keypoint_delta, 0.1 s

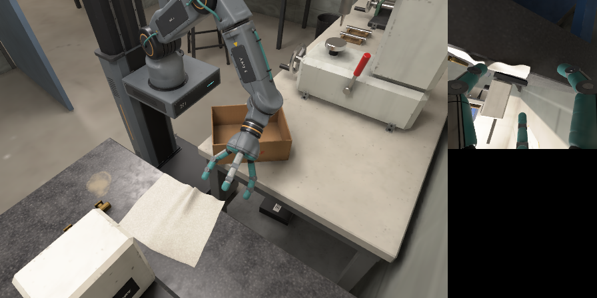R -14 629 450, -44 53 -73, 78 -17 -60, 128, tips 0 -72 147, 63 36 146, -63 36 146. Camera 771, -2 73 68, 100 3 0

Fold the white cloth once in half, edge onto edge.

R520536512492469479489464491t500500500i500500501m500500500
